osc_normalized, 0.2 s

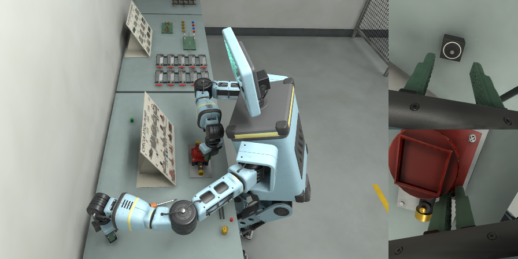R 273 53 65, 10 -5 -99, -63 -78 -2, 8. L 550 573 65, 0 0 -100, -82 57 0, 50. Base. Camera 88 1047 1260, 18 -69 -70, -95 -30 4

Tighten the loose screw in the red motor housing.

[-0.001, 0.001, 0.008, -0.008, -0.030, -0.037, 0.68, 0.000, 0.000, 0.000, 0.000, 0.000, 0.000, 0.10, 0.000, 0.000, 0.000]
